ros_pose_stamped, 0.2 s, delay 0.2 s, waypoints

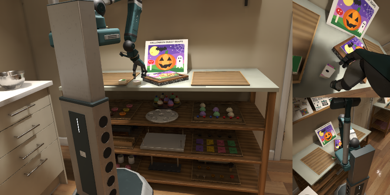R 384 -9 62, -11 9 -99, 97 -19 -12, 56, tips 15 12 124, 21 83 126, 4 82 125. Base. Camera -831 -954 402, 77 56 -31, 57 -82 -6
pose: {position: {x: 0.3836, y: -0.0087, z: 0.0621}, orientation: {x: -0.772, y: -0.631, z: 0.012, w: 0.069}}
gripper: {position: 0.0559}
thumb: {thumb_x: 0.0150, thumb_y: 0.0116, thumb_z: 0.1245}
index: {index_x: 0.0210, index_y: 0.0825, index_z: 0.1257}
middle: {middle_x: 0.0041, middle_y: 0.0825, middle_z: 0.1255}
base: {forward: 0.0000, left: 0.0000, turn_left: 0.000}

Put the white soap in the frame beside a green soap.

pose: {position: {x: 0.3845, y: -0.0031, z: 0.0601}, orientation: {x: -0.773, y: -0.630, z: 0.013, w: 0.069}}
gripper: {position: 0.0561}
thumb: {thumb_x: 0.0151, thumb_y: 0.0116, thumb_z: 0.1245}
index: {index_x: 0.0210, index_y: 0.0827, index_z: 0.1257}
middle: {middle_x: 0.0044, middle_y: 0.0827, middle_z: 0.1254}
